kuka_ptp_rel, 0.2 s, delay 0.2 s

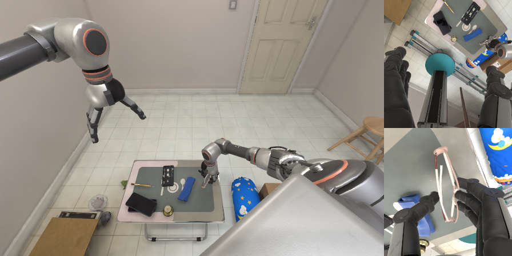R joints 23 42 -43 62 -127 65 -20, 485 -412 64, 0 0 -100, -88 -48 0, 24, tips 0 -23 145, 23 20 147, 0 19 147, -23 18 146. L joints 102 1 -89 63 -80 97 -27, 554 -72 604, 0 0 -100, 0 -100 0, 126, tips 0 76 145, 23 -74 147, 0 -74 147, -23 -74 147. Torso joints 697. Base. Head -34 43. Camera 118 -47 935, 60 -41 -68, -56 -83 0

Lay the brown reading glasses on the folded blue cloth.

R: GRIP(8.9)
L: PTP_REL {A1 0.01, A2 0.02, A3 0.01, A4 0.06, A5 0.00, A6 0.00, A7 0.04}
